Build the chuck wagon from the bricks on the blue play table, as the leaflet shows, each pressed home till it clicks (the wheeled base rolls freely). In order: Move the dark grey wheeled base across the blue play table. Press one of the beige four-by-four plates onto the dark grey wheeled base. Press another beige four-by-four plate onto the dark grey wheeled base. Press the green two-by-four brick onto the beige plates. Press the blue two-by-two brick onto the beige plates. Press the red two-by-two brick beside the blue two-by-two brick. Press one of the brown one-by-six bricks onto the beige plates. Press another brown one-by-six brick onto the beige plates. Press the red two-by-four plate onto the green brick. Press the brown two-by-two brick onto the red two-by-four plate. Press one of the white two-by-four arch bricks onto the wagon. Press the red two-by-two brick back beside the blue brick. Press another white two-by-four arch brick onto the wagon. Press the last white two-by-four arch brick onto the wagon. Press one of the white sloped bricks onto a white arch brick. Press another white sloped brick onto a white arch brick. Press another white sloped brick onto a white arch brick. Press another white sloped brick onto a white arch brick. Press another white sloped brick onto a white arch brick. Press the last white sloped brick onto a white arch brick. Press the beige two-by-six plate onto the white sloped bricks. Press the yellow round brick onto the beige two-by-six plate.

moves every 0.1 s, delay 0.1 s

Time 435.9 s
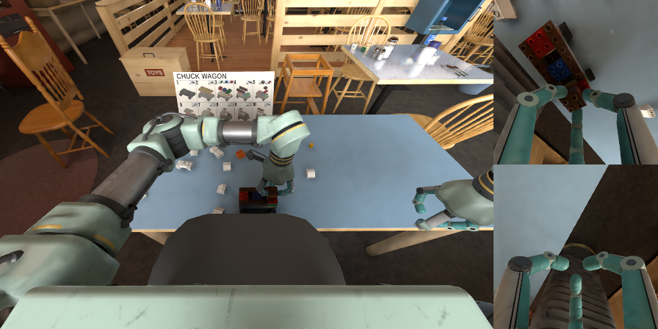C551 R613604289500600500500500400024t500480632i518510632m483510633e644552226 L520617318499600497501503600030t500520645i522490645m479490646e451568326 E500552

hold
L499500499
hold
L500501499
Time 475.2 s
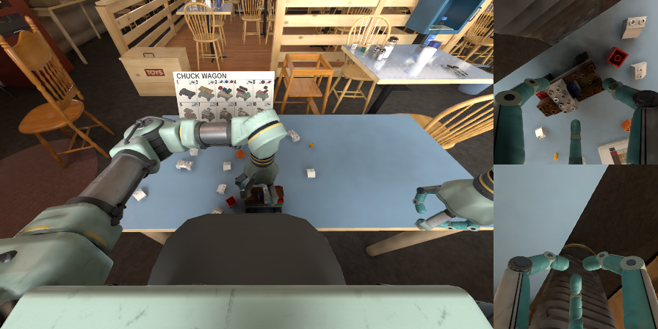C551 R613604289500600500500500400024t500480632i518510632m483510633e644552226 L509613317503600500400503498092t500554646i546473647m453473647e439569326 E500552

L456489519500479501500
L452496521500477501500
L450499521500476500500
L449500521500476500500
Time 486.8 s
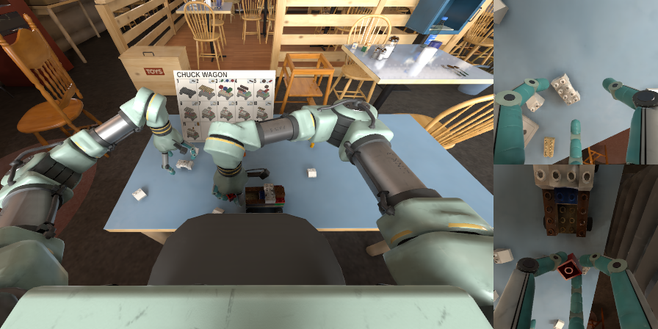C552 R490615312500600500455500411026t500476647i513507644m479514646e558559328 L434623354500600499484499401092t500554646i546473647m453473647e388577302 E500552

R522466503500520500500
R524479504500523499500
R525490503500524499500t500507497m505490497
R526496503500524499500
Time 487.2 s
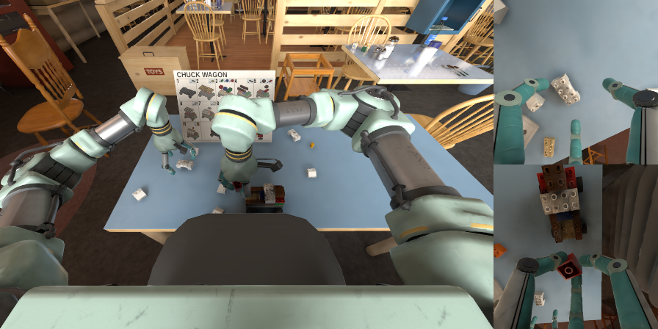C552 R497605314500600500438500422026t500476647i513507644m479514646e564552328 L434623354500600499484499401092t500554646i546473647m453473647e388577302 E500552

R526498502500524500500
R527499502500524500500
R527498502500525500500
R528498502500525500500
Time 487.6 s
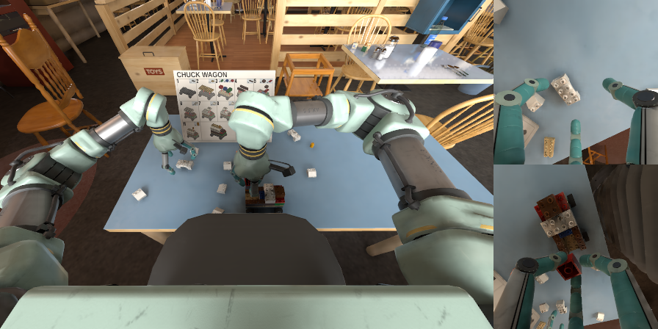C552 R505604315500600500419500441027t500476647i513507644m478513647e572554326 L434623354500600499484499401092t500554646i546473647m453473647e388577302 E500552

R527498502500525500500
R528498502500524500500
R529499502500524500500
R530499502500524500500
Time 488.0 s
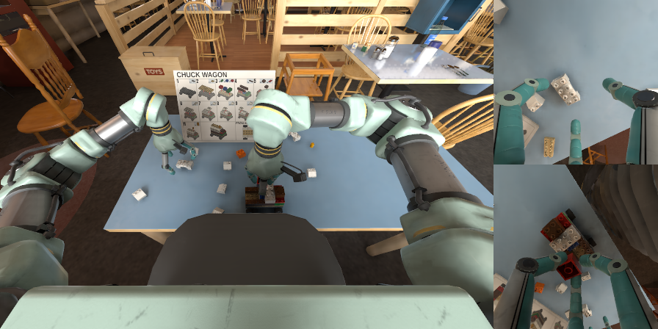C552 R513604316500600499407500464027t500476647i513507644m478513647e580556324 L434623354500600499484499401092t500554646i546473647m453473647e388577302 E500552

R531499502500525500500
R532499503500525499500
R533498503500525500500
R533498503499524500500
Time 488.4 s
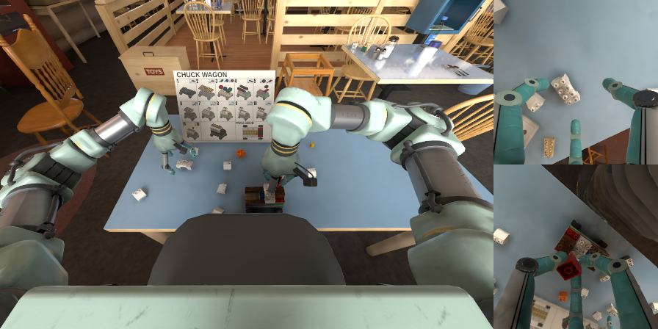C552 R522604317500600499400500490027t500476647i513507644m478513647e590558321 L434623354500600499484499401092t500554646i546473647m453473647e388577302 E500552

R534499503497524502500
R534499504496523503500
R535499504493522505500
R535498505492521507500
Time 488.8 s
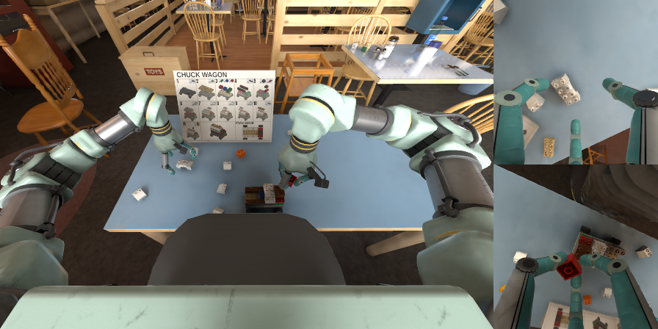C552 R532604318498600497401498516027t500476647i513507644m478513647e601560315 L434623354500600499484499401092t500554646i546473647m453473647e388577302 E500552

R535499504490519510500
R534500504489517513500
R533502503488515515500
R533504503488513516500
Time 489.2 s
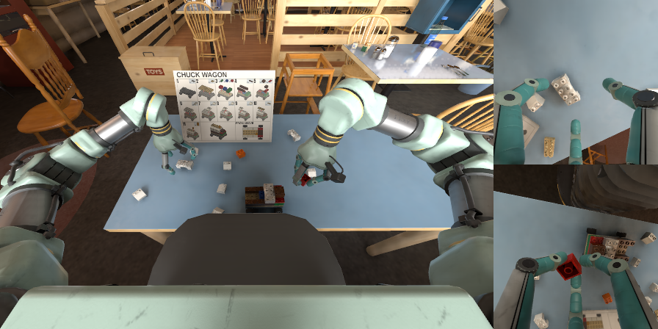C552 R543604320485598487407490537027t500476647i513507644m478513647e613565305 L434623354500600499484499401092t500554646i546473647m453473647e388577302 E500552

R532506503488510518500
R531508504488508519500
R530511504487505520500
R528514504487503520500
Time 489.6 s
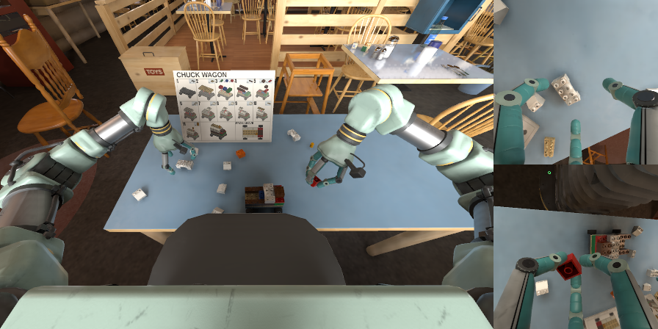C552 R552606321465591477415479549027t500476647i513507644m478513647e624570292 L434623354500600499484499401092t500554646i546473647m453473647e387577302 E500552

R527517503487501521500
R526518503488501521500
R525520502488500521500
R523520502488500520500
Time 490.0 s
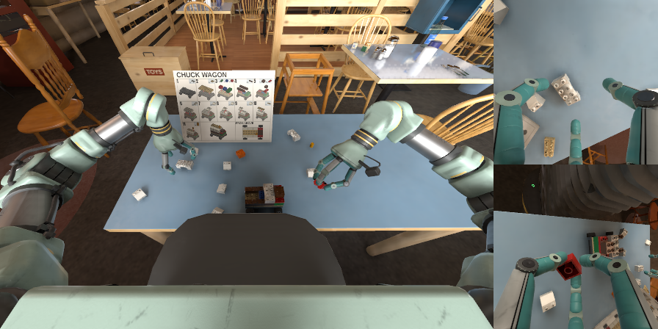C552 R560611322445576466422468554027t500476647i513507644m478513647e629574283 L434623354500600499484499401092t500554646i546473647m453473647e387577302 E500552

R521521502488500520500
R519522502488501520500
R516523501488501521500
R514523500488500521500
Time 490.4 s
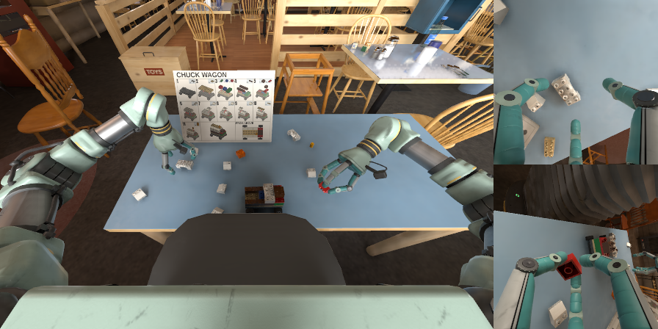C552 R566617322430557457430459559027t500476647i513507644m478513647e630579280 L434623354500600499484499401092t500554646i546473647m453473647e387577302 E500552

R512523500488500520500
R509521500489500518500
R505517500491500515500
R502513500494500511500
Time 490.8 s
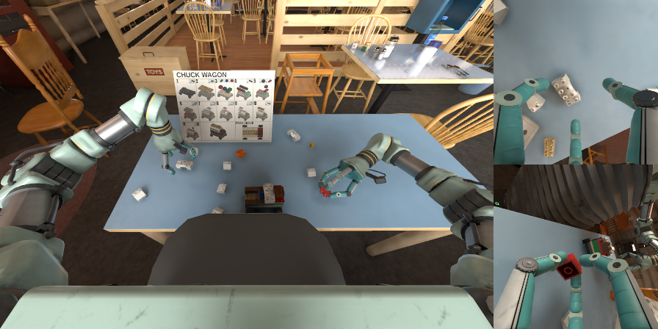C552 R570624323420535451440453565027t500476647i513507644m478513647e626584283 L434623354500600499484499401092t500554646i546473647m453473647e387577302 E500552

R500508500496500507500
R499503499
hold
hold
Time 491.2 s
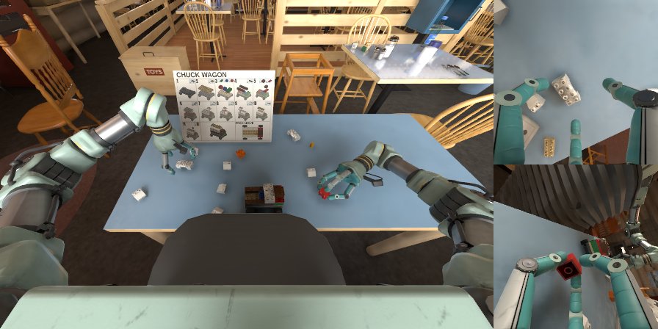C552 R570627323418525449444451567027t500476647i513507644m478513647e622587286 L434623354500600499484499401092t500554646i546473647m453473647e387577302 E500552

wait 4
R498499499
hold
hold
hold
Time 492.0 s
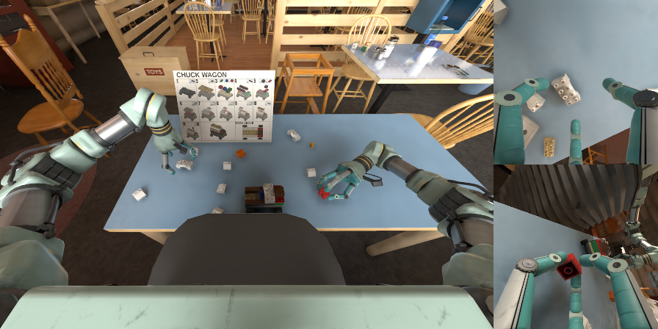C552 R570627323418525449444451567027t500476647i513507644m478513647e622588286 L434623354500600499484499401092t500554646i546473647m453473647e387577302 E500552

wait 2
R499500499
R499502499
R499504499
R499504498
R499503498
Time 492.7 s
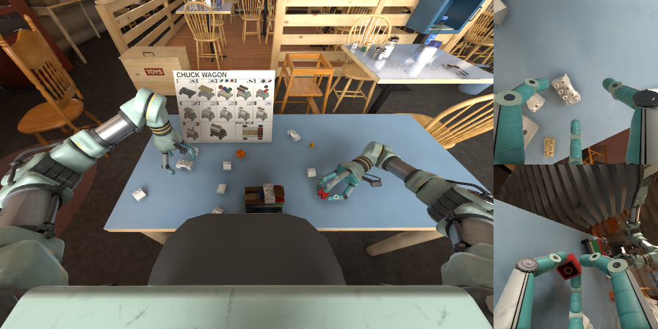C552 R570628323418525449444451567027t500476647i513507644m478513647e622588286 L434623354500600499484499401092t500554646i546473647m453473647e387577302 E500552

R500502498
R500501499
R500501499
R500501499
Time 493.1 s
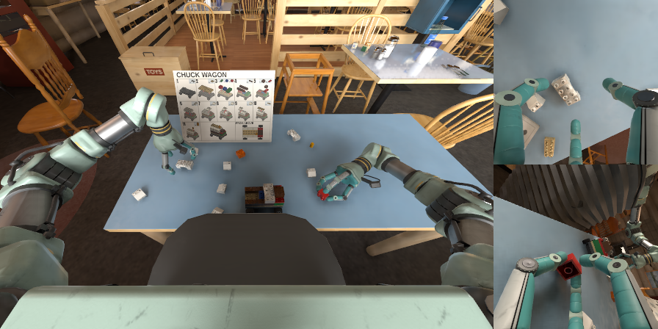C552 R570629323418525449444451567027t500476647i513507644m478513647e621589286 L434623354500600499484499401092t500554646i546473647m453473647e387577302 E500552

R499501499
R499501499
R499501499
R499501499
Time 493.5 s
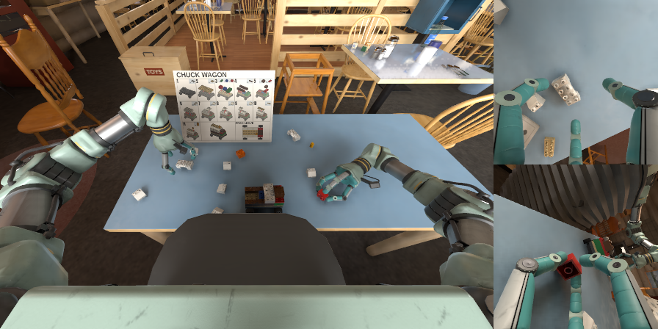C552 R570630323418525449444451567027t500476647i513507644m478513647e621589286 L434623354500600499484499401092t500554646i546473647m453473647e387577302 E500552

R499501499
R499501499
hold
R499500499
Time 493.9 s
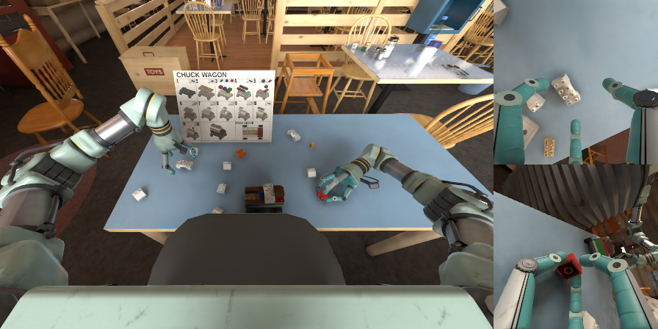C552 R570631323418525449444451567027t500476647i513507644m478513647e620589287 L434623354500600499484499401092t500554646i546473647m453473647e387577302 E500552

hold
R499498499
hold
hold
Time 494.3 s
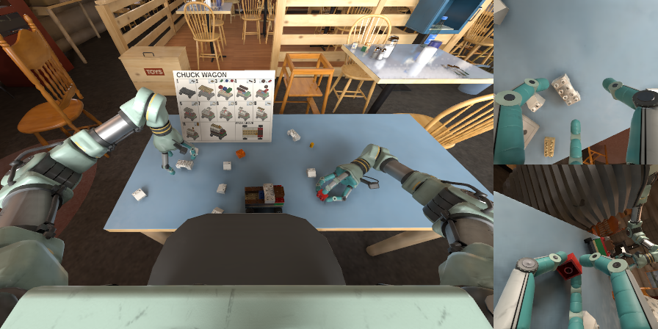C552 R570631323418525449444451567027t500476647i513507644m479513646e620589287 L434623354500600499484499401092t500554646i546473647m453473647e387577302 E500552

hold
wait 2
Rm506493497
Rt500503499m502496499
Rt500499500m499500500
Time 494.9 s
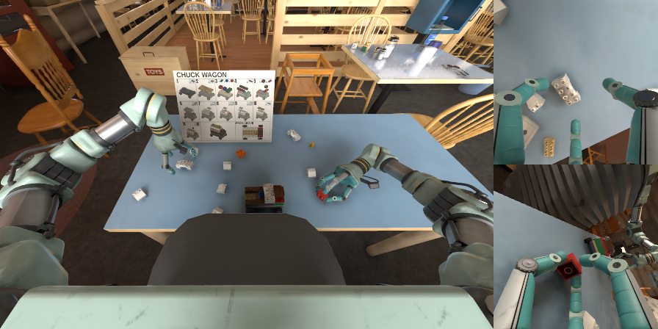C552 R570631323418525449444451567027t500476647i513507644m479513647e620589287 L434623354500600499484499401092t500554646i546473647m453473647e387577302 E500552

Rt500498500i502501500m499500500
Rt500497500i503502500m498501500
Rt500496500i504502500m497501500
Rt500495500i509505502m494502500
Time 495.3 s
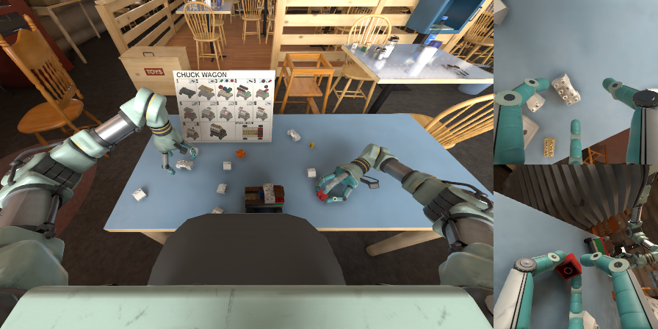C552 R570631323418525449444451567032t500473647i515509644m477515647e620589287 L434623354500600499484499401092t500554646i546473647m453473647e387577302 E500552

Ri509505502m496501500
Ri508505502m499500500
hold
Ri503502501
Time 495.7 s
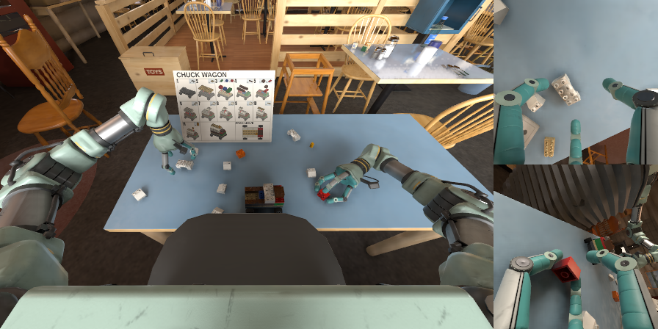C552 R570631323418525449444451567044t500469647i524514646m473516647e620589287 L434623354500600499484499401092t500554646i546473647m453473647e387577302 E500552

hold
hold
R499498499502500498500t500496500i505503500m496502500
R500497499503500495500t500495500m495503500
R500495499506500491500m496502500
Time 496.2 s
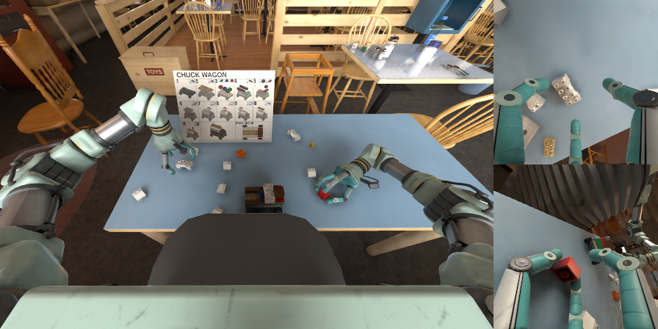C552 R570631323418527450443451567050t500467647i528516646m472516647e620589287 L434623354500600499484499401092t500554646i546473647m453473647e387577302 E500552

R500493499508500487500
R500492499510500484500
R500491500511500482500
R501491500512501481500
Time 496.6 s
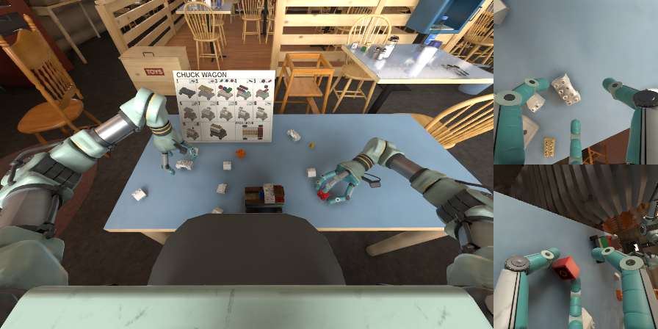C552 R570630323423542452437454562056t500464647i531518646m469518647e624586284 L434623354500600499484499401092t500554646i546473647m453473647e387577302 E500552

R501492500512501481500
R500493500512500481500
R499494499512500481500
R499495500513500480500
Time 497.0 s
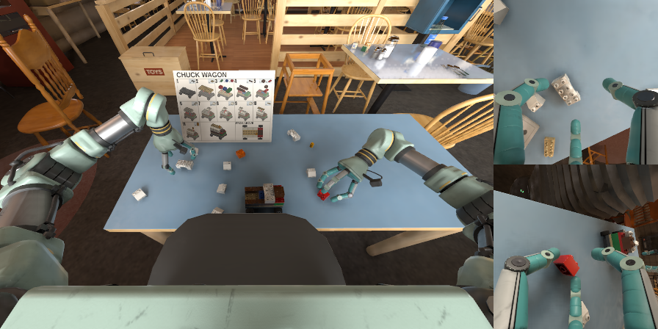C552 R571628323433562459428461557056t500464647i531518646m469518647e628582280 L434623354500600499484499401092t500554646i546473647m453473647e387577302 E500552

R499495500513500480500
R500496500513500480500
R500497499512500481500
R500498499512500481500
